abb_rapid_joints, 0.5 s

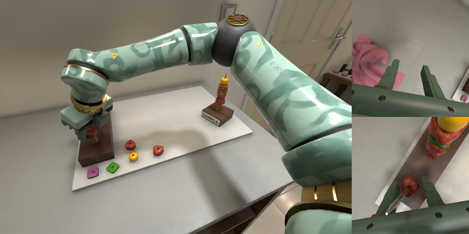R joints 124 24 -107 98 -111 72 27, 590 -45 99, 37 21 -90, 48 -88 0, 44. L joints 108 50 -58 92 127 -136 -88, 598 325 250, 43 3 -90, 8 -100 1, 44. Torso joints 219. Base. Head -37 39. Camera 188 -52 404, 62 -47 -62, -61 -80 0
T_ROB_R: MoveAbsJ [123.9,24.4,-106.9,98.0,-111.0,71.9,27.1], vmax, fine, tool0;
T_ROB_R: g_MoveTo 44.0;
T_ROB_L: MoveAbsJ [108.4,49.8,-58.2,92.3,126.6,-136.0,-87.8], vmax, fine, tool0;
T_ROB_L: g_MoveTo 43.7;
Set_torso [218.8];
Set_base [0.0,0.0,0.0];
Set_head [-37.3,38.6];

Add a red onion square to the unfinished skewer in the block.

T_ROB_R: MoveAbsJ [133.3,35.4,-107.7,106.0,-106.0,76.4,22.7], vmax, fine, tool0;
T_ROB_L: MoveAbsJ [105.4,46.1,-60.8,104.0,124.6,-131.5,-80.2], vmax, fine, tool0;
T_ROB_L: g_MoveTo 37.7;
Set_torso [217.0];
